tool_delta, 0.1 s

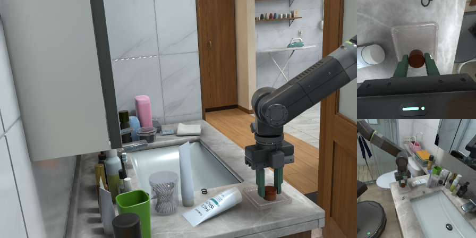R 201 407 771, 0 100 0, 97 0 24, 35. Camera 440, -2 26 97, 100 8 0

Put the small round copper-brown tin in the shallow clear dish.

R500500504500500500514
